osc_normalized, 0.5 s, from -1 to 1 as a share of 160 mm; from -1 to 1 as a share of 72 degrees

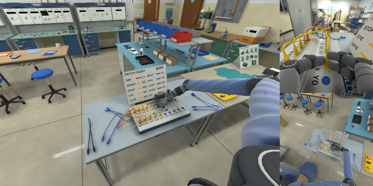R 731 -428 77, 1 96 -29, 100 -1 0, 3, tips 0 -12 159, 15 11 160, -15 15 162. Base. Head -23 38. Camera 135 -43 751, 72 -30 -62, -39 -92 0

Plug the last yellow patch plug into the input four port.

[0.004, 0.000, -0.069, -0.003, 0.005, 0.000, 1.00, 0.000, 0.000, 0.000, 0.000, 0.000, 0.000, 0.000, 0.000, 0.000, 0.000, 0.000, 0.000, 0.000, 0.000]
